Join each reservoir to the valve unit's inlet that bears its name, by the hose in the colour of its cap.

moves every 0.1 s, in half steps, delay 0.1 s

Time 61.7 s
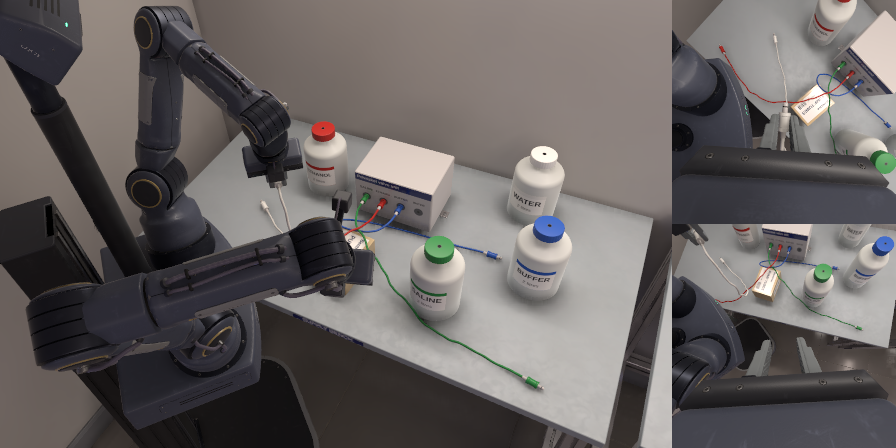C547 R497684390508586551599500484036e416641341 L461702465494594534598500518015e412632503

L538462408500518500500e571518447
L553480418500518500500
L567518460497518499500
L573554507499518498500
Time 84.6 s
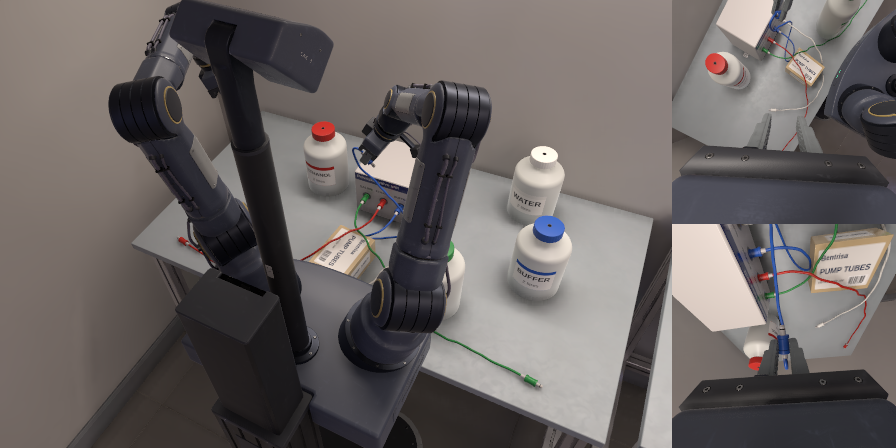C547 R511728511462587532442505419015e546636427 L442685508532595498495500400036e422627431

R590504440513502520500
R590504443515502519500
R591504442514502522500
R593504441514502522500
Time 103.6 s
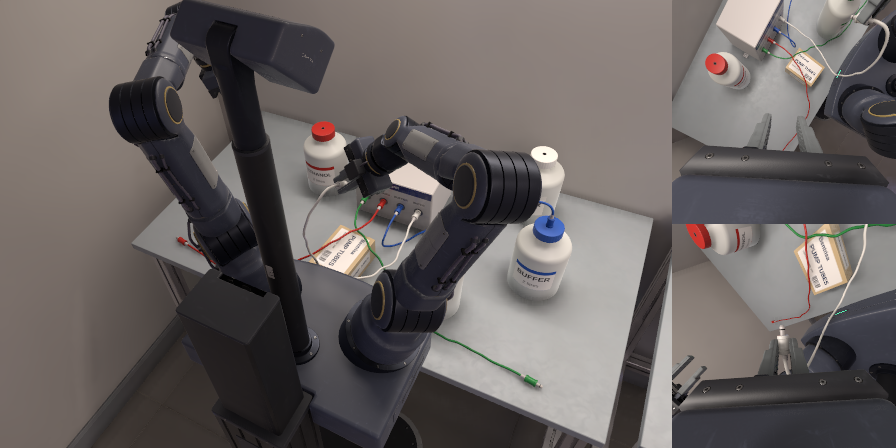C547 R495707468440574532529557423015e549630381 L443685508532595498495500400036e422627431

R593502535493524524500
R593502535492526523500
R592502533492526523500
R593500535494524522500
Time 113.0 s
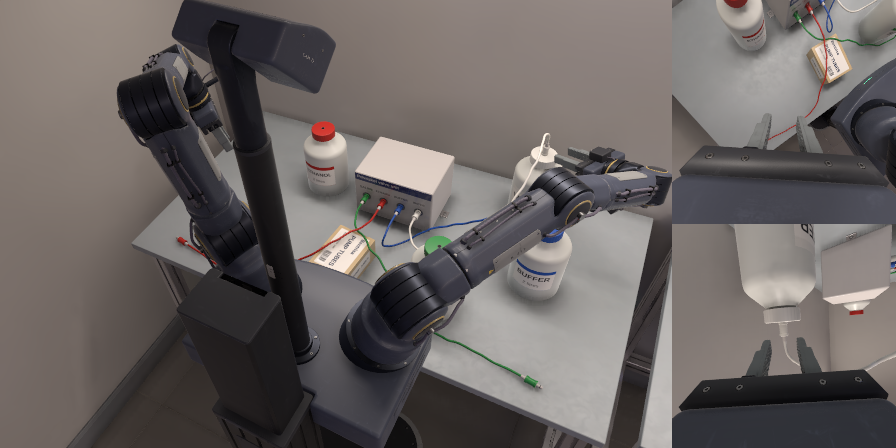C547 R630734513449528581415500447036e596689432 L425710510528596506539494408036e424627434

R515482473 L467544502496462505500
R515480473 L466544501496462505500
R513478474 L466544501495462503500
R511474475 L464544502495462503500
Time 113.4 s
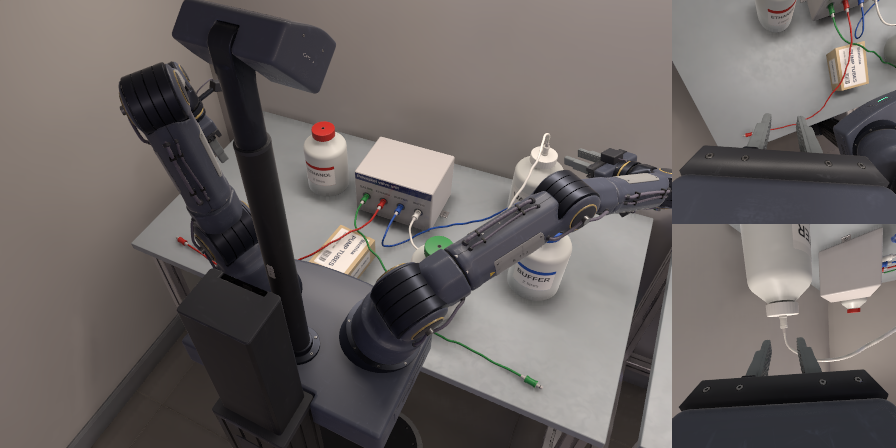C547 R633731508449528581415500447036e597688428 L419719510524597509563492423036e424626438

R511472478 L465544503495464503500
R511468478 L466544501495464503500
R507468484 L466544501495462503500
R505466488 L466544501495462503500
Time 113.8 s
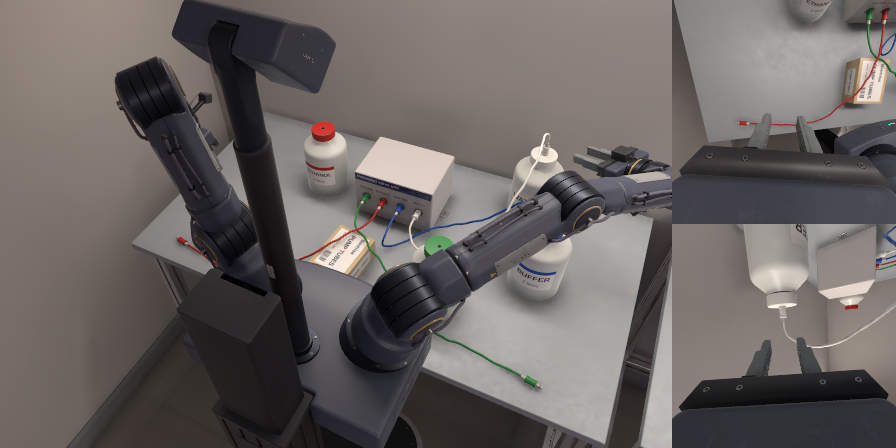C547 R636725504449528581415500447036e598686426 L412729511519598511582490443036e421627443

R501464493 L467544502495462503500
R497462495e494484506 L467542502497464502500
R493462495e491478505 L466544501495464503500
R489464492 L465544499495462503500
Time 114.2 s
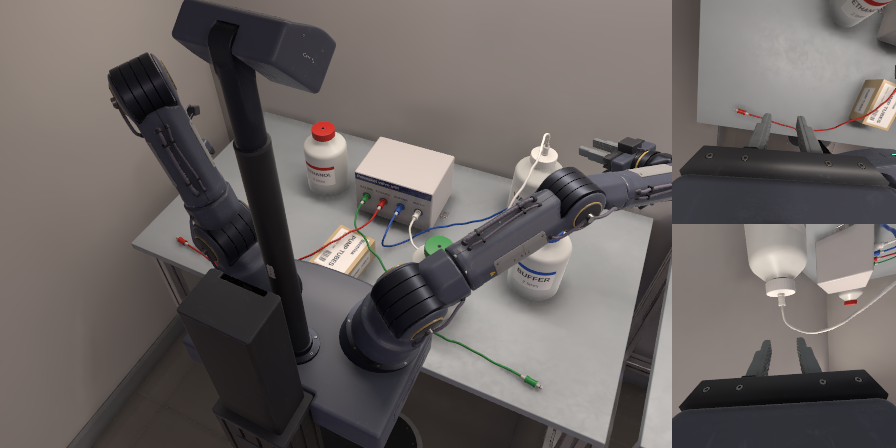C547 R637718502448528581416499447036e597683425 L405738512515598512594490468036e416628449

R489464488 L466544501496462505500
R485468485 L466542501496464505500
R481470483 L466544501495462503500
R479472479 L466544501495462503500
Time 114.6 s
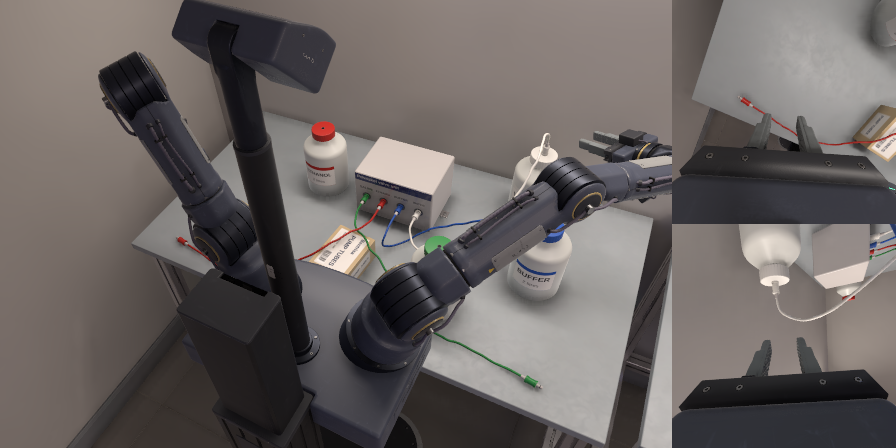C547 R634711500449527581415500447036e595676424 L398748512509599511600492495036e409631455

R478476478 L466544501495462503500
R478478478 L468544500495464503500
R476480477 L468544500495462503500
R476482477 L468544500495462503500
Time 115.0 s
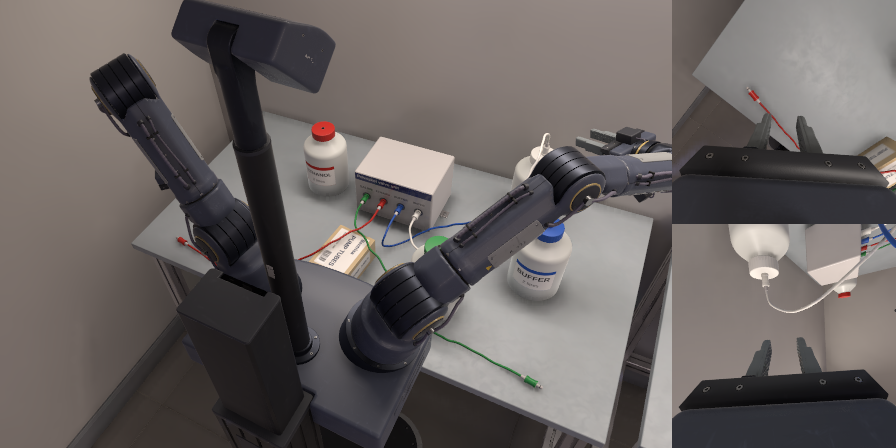C547 R630706496449527581415500447036e591667421 L391758513504599509597494523036e401635462

R475482475 L469544499495462503500e467528532
R476484474 L469544499495464503500
R475484475 L468548500496462505500
R475486475 L470550500496464505500
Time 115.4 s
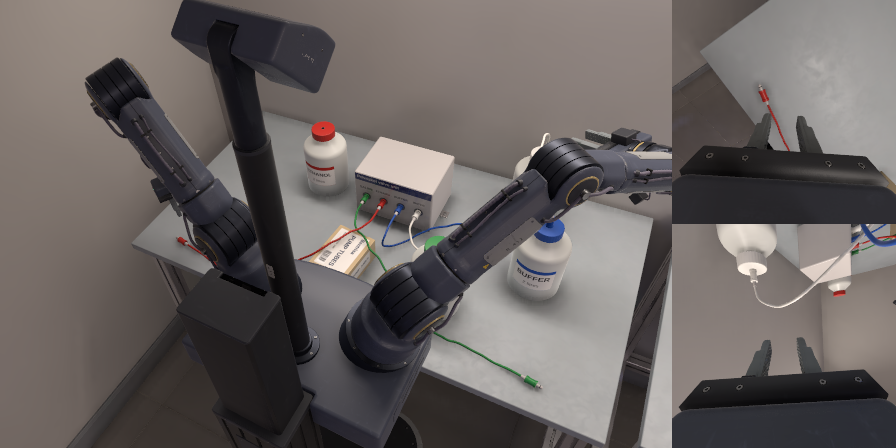C547 R625703491449527581415500447036e587660417 L385767513500600506587497549036e395641469

R477488476 L470556500497468502500
R478488478 L469562499497476502500
R483490482 L474560499498484501500
R488492486 L486550499
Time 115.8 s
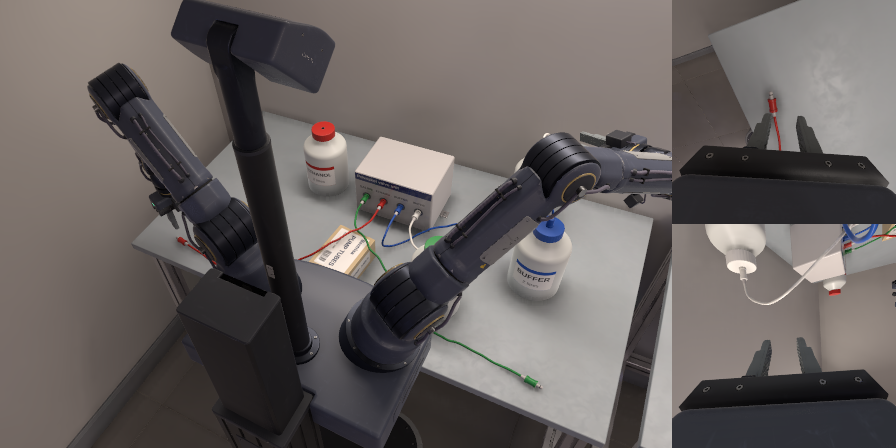C547 R620701487449527581415500447036e584654413 L379780513498600502575500566036e390649478

R491496489 L494534497
L499518498
R497498495
L500502500
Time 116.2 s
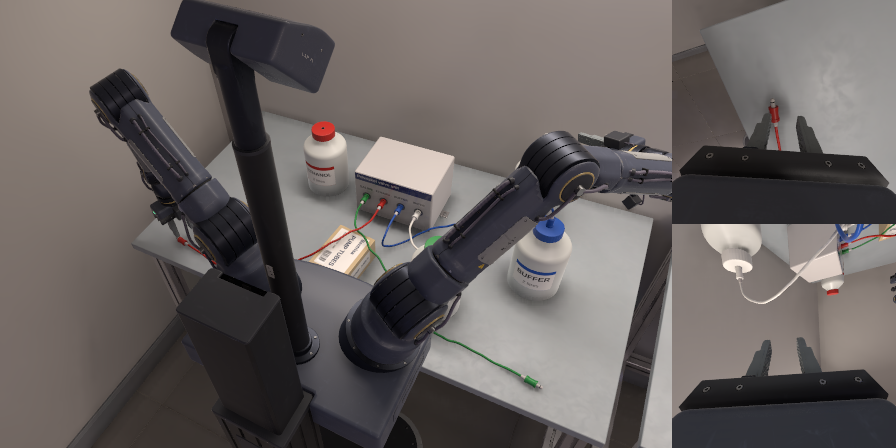C547 R619700485449528581415500447036e582652412 L378786513498600502574500567036e387655483

R499498498
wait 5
R501500497 L501498497
hold
hold
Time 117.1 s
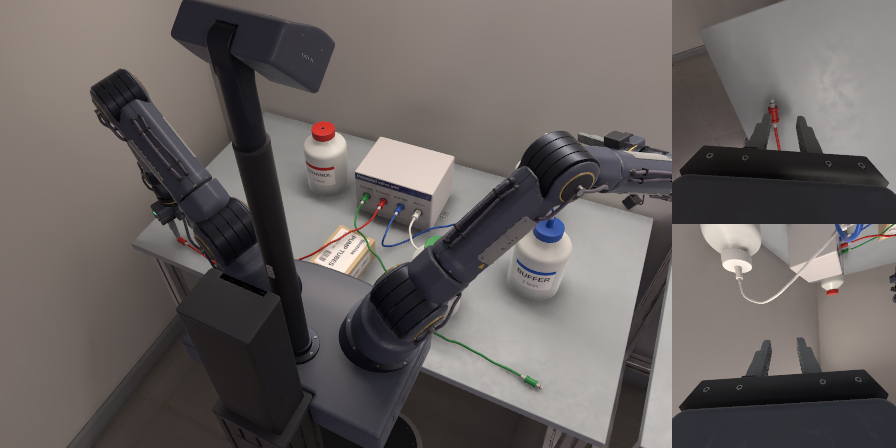C547 R619700485448528581416500447036e582652412 L378787513498600502574500567036e387655483

hold
L497502495500494500500
L494506490500490500500
L491510484500484500500
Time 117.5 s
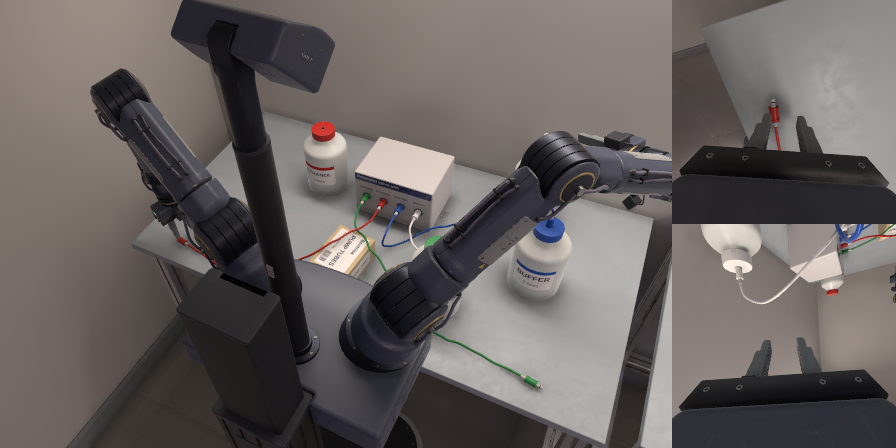C547 R619700485448528581416500447036e582652412 L378787512498600502572500569036e387655484

L488514482500480500500
L489524485500482500500
L494532490500490500500
L497528495500496500500
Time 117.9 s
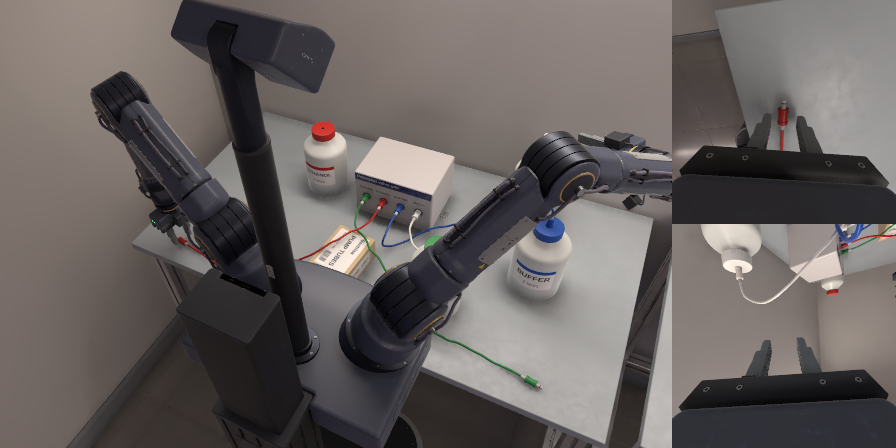C547 R619700485448528581415500447036e582652412 L376791510497600502563500577036e386658485

L498522497
L499512498
L501506497
hold
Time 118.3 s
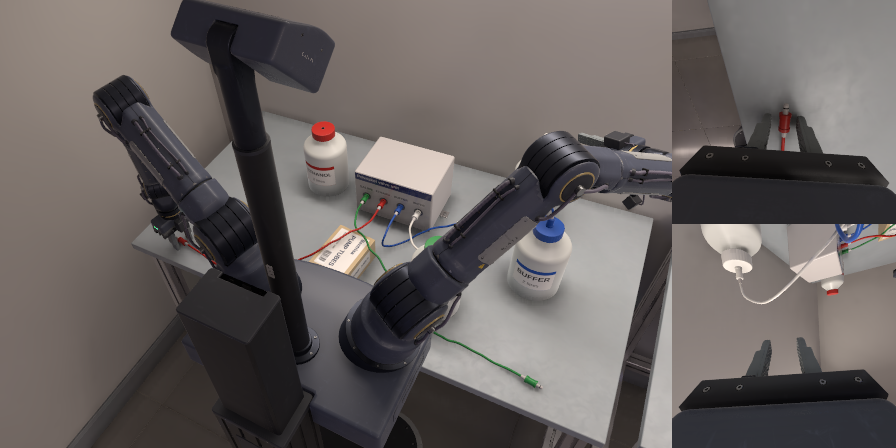C547 R619700485448528581415500447036e582652412 L375795509497600502563500578036e385662488

hold
L501500497500500500464
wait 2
L499500498
hold
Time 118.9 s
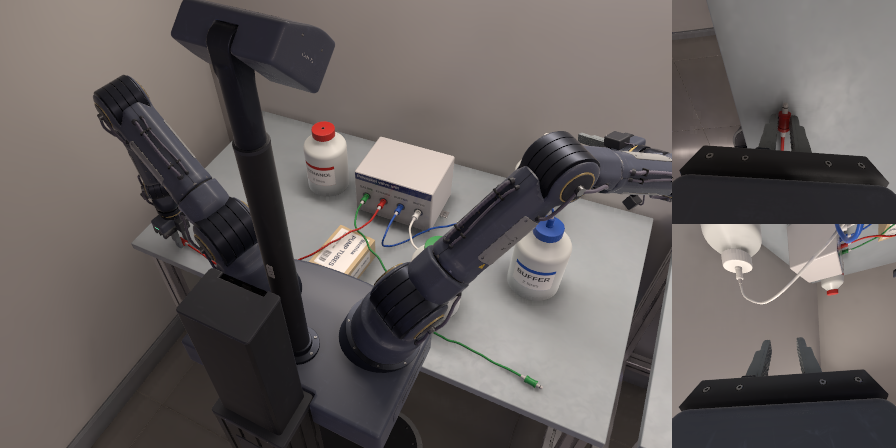C547 R619700485449528581415500447036e582652412 L376795509497600502563500578016e385662488

hold
R493498492 L502492499
R486500478 L506474503
R477502463499498498500 L522458511
R467504450495498496500 L544448521
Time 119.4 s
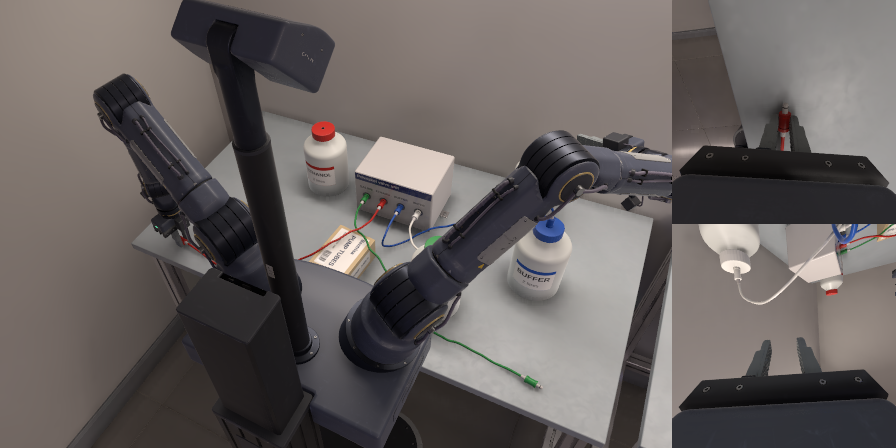C547 R618700484449528581415499447036e581651411 L376793510497600502562500578015e386660487

R464508444488496491500 L564446528496498493500
R464508444482494485500 L575446531492494482500
R467510450478494480500 L577454531487492473500
R468508451477494479500 L573458528484492468500e484504488
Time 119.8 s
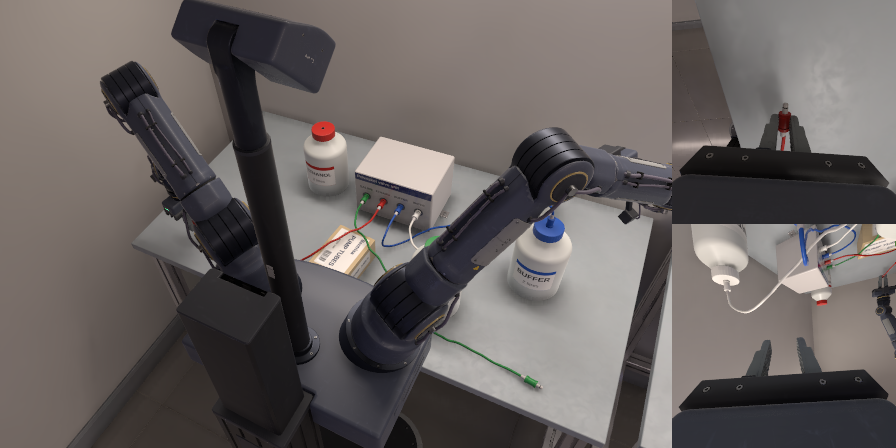C547 R611702473449537578417501445036e575644405 L388782515503600499561499579015e392652485

R471508452477492479500 L569464525484492463500e479514496
R470508450477492479500 L566464525484492463500e481518504
R473510451477494479500 L566464525484492463500
R473510451477494479500 L566462525484490463500
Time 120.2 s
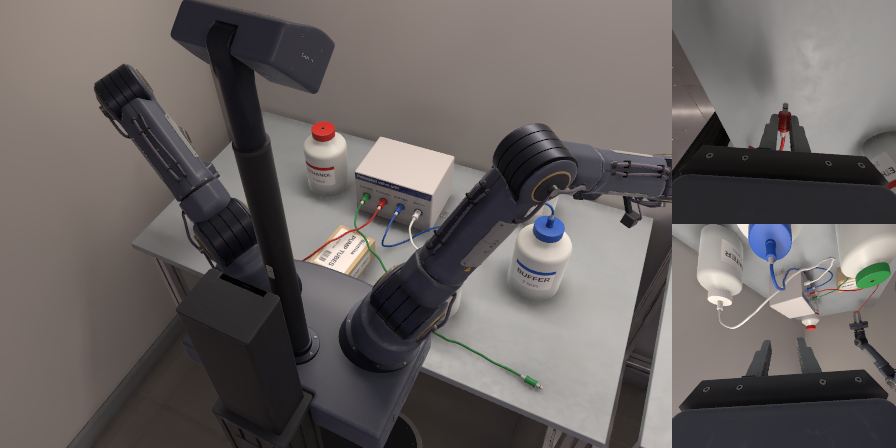C547 R604704463453557567420504440036e566637398 L403774521527596489555494583015e390654484

R473508451475494480500 L566462525485490465500
R472508449475494480500 L569462525483492466500
R473508451478494480500 L566462525483492466500
R472506449478492480500 L567460526482492464500
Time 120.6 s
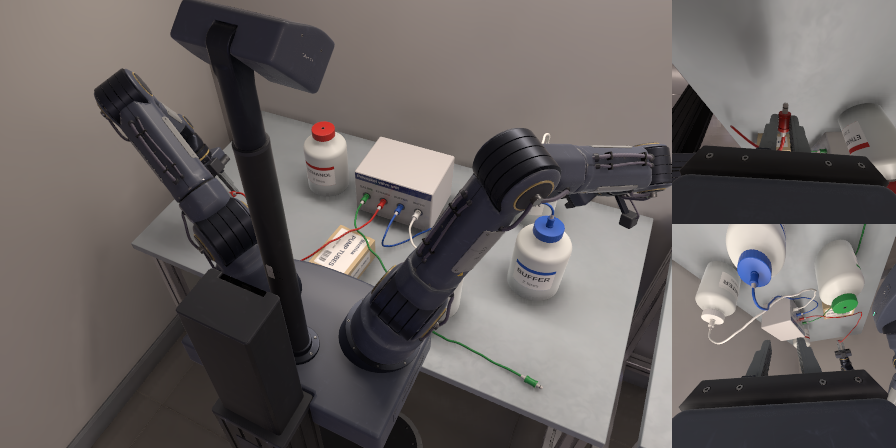C547 R599706453460574554423505436036e557632390 L418766527551584480548491587015e388658487

R472506449478492480500 L566460527484490463500
R473506448475494480500 L567460526484490463500
R474506450475494480500 L565460526485492465500
R474506450477494479500 L566458527483492466500
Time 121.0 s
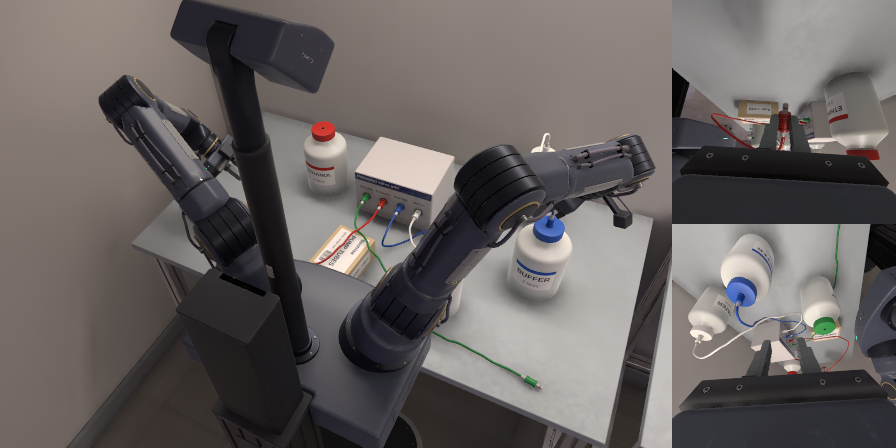C547 R593708443470587539427505432036e549631379 L432758533572565475540491591015e386665492

R474506450478494480500 L564458528483490466500
R475506447478494480500 L563458527485490465500e488542520
R475504447477492479500 L563456527485490465500
R473504448477492479500e478512453 L563456527482490464500
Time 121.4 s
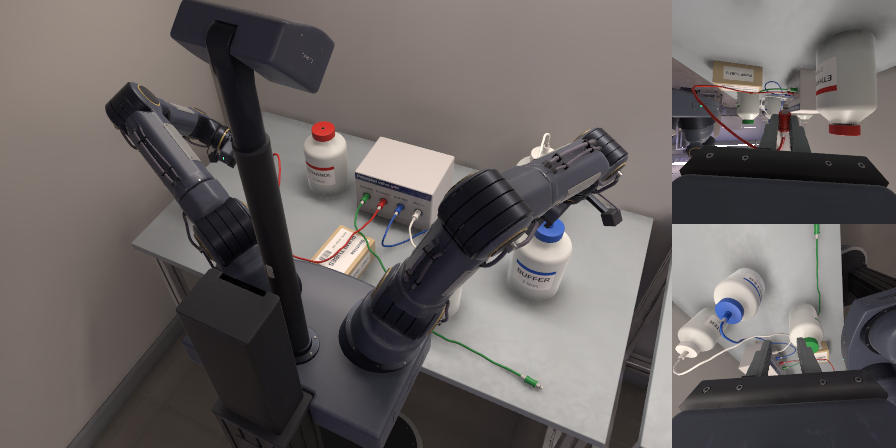C547 R588709433482596522431504428036e543631368 L445750539587542474532493594015e385673497

R473504448476494481500 L561456528483492466500
R475504447476494481500 L562456529485492465500
R472504445479496482500 L566456532487492468500
R469504444486496487500 L565458530489492476500
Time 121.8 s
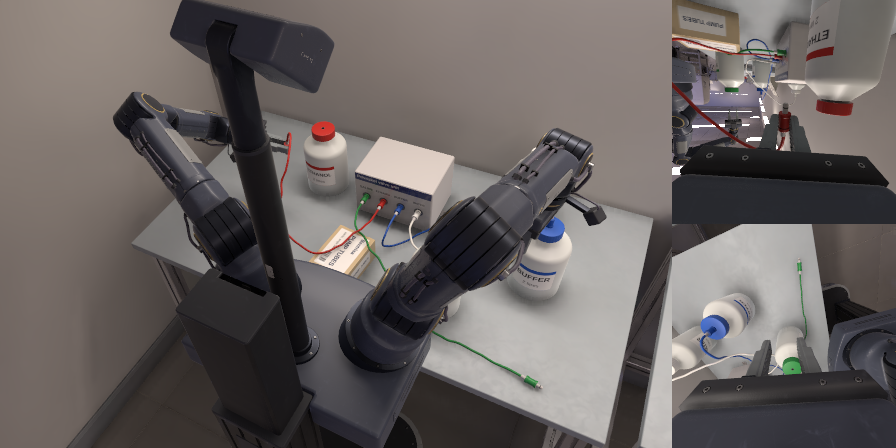C547 R582710422497600505435501424036e538634359 L459741546596515476525498597015e385682502

R469504449492498493500 L558464525493496488500
R476502461 L545472519497498495500
R483502473 L532480512
R490500483 L518488508
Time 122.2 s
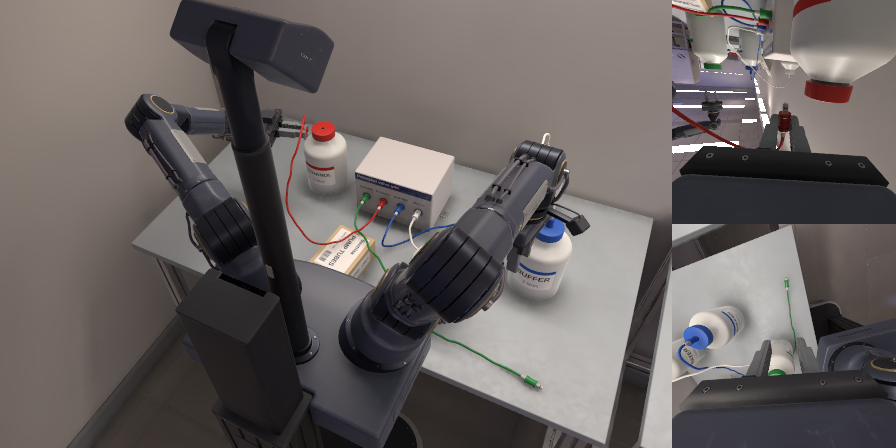C547 R576711413503600498436500423036e531637350 L471734551598503478522500598015e389685507

R495500491
L502498499
hold
hold
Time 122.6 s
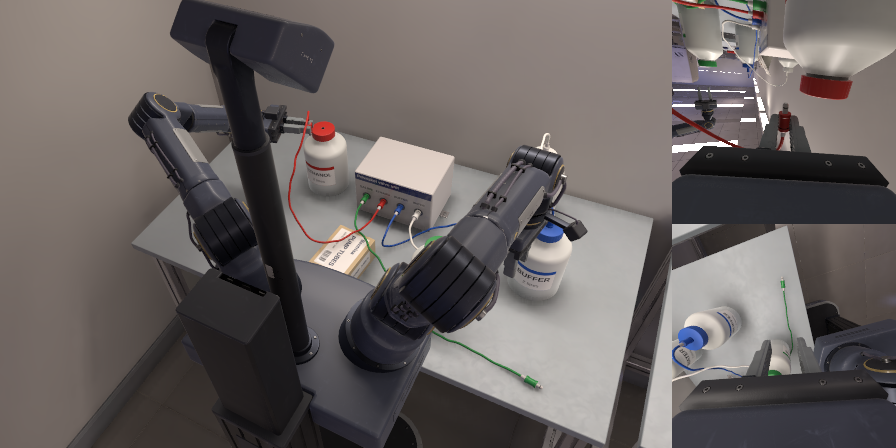C547 R575711411503600497436500423036e530638348 L473732553598503479521500598015e390685507

hold
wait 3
L510500510
L519502526
L527504535
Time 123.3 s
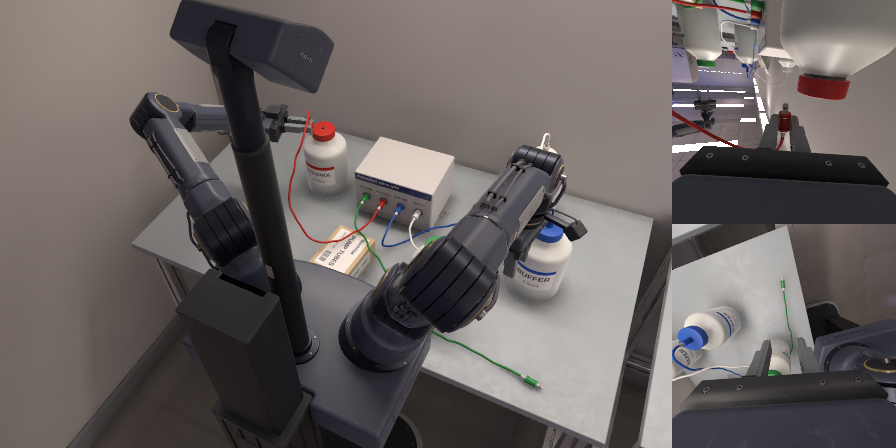C547 R575711411503600497436500423036e530638349 L474732554598503478522500598015e390686508

L530504538
L526502534
L518500524
L512500514
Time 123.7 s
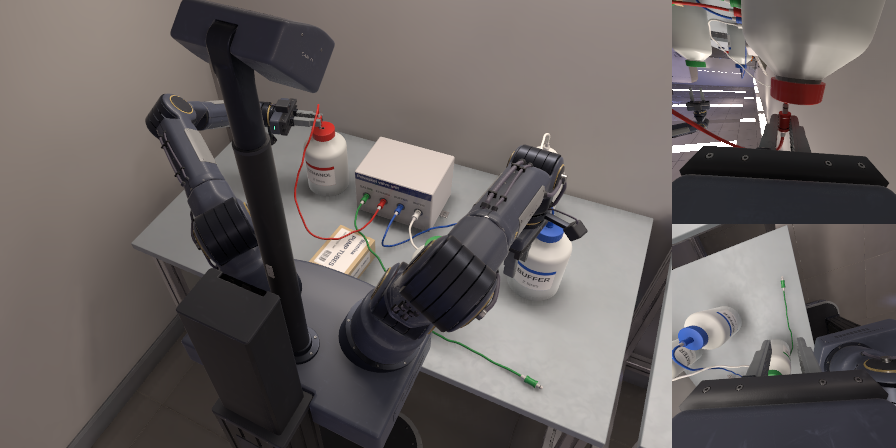C547 R575711411503600497436500423036e530638349 L480733562598503478522500598015e396691513

L506500506
L504502503
L502506499502500499500
L501510497
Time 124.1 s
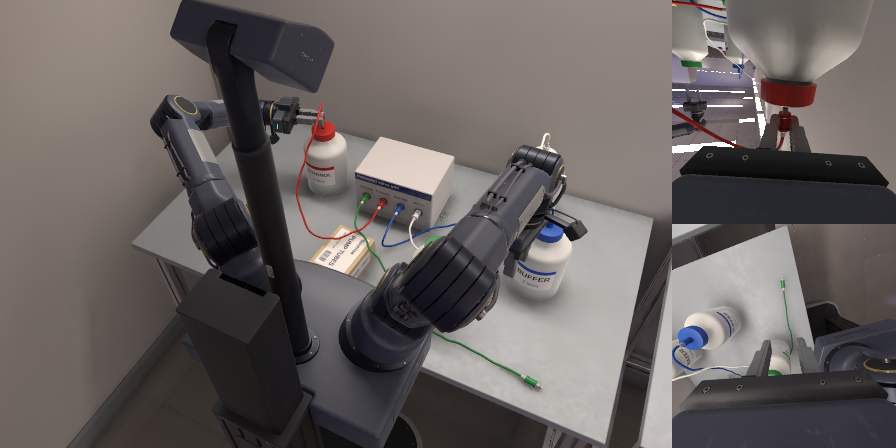C547 R575711411503600497436500423036e530638348 L481734564598503478522500598015e398692514

L498508497
L499508498
L499506498
L500506496
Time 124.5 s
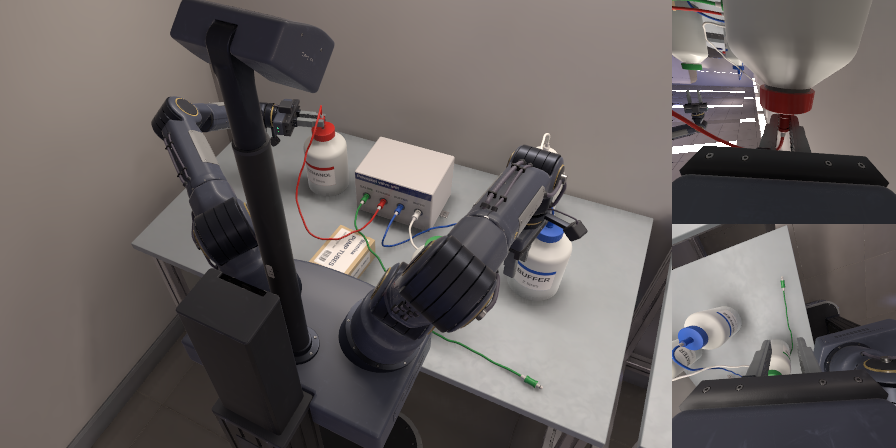C547 R575711411503600497436500423036e530638348 L481736564598502478522499598015e398694515

hold
hold
L500508496
L500516496
L500520496
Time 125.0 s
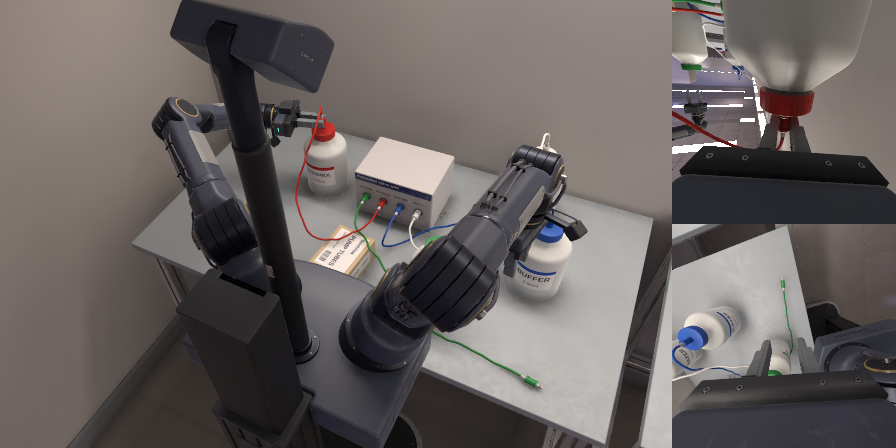C547 R575711411503600497436500423036e530638349 L481737564598502479521499598015e398695515

L500522496
L500522496
L500518496
hold
